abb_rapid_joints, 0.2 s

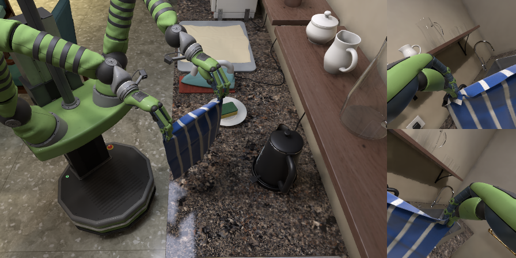R joints -58 23 -24 103 83 -36 -77, 676 21 356, 57 1 -82, 82 0 57, 0, tips 11 38 145, 26 39 143, 8 50 147. L joints -11 1 -2 114 -118 16 102, 677 261 357, 57 0 -82, -82 0 -57, 0, tips 13 -36 146, 22 -45 142, 6 -48 143. Torso joints 480. Camera 1096 -303 991, -45 47 -76, 72 70 1
T_ROB_R: MoveAbsJ [-57.7,22.8,-23.6,102.9,82.8,-36.4,-76.6], vmax, fine, tool0;
T_ROB_R: g_MoveTo 0.0;
T_ROB_R: Set_thumb [11.4,38.3,145.3];
T_ROB_R: Set_index [25.6,39.0,142.8];
T_ROB_R: Set_middle [8.2,50.2,147.2];
T_ROB_L: MoveAbsJ [-10.7,1.3,-2.4,113.6,-117.9,15.7,102.3], vmax, fine, tool0;
T_ROB_L: g_MoveTo 0.0;
T_ROB_L: Set_thumb [13.3,-35.8,146.1];
T_ROB_L: Set_index [22.0,-45.2,141.8];
T_ROB_L: Set_middle [6.0,-47.9,142.6];
Set_torso [479.7];

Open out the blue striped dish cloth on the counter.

T_ROB_R: MoveAbsJ [-57.7,22.8,-23.6,102.9,82.6,-36.3,-76.5], vmax, fine, tool0;
T_ROB_R: Set_thumb [17.2,68.8,139.2];
T_ROB_R: Set_index [17.5,25.6,134.5];
T_ROB_R: Set_middle [5.4,33.5,138.3];
T_ROB_L: MoveAbsJ [-10.7,1.3,-2.4,113.6,-118.0,15.8,102.3], vmax, fine, tool0;
T_ROB_L: Set_thumb [17.4,-66.4,140.6];
T_ROB_L: Set_index [19.0,-31.4,134.8];
T_ROB_L: Set_middle [5.6,-39.8,139.0];
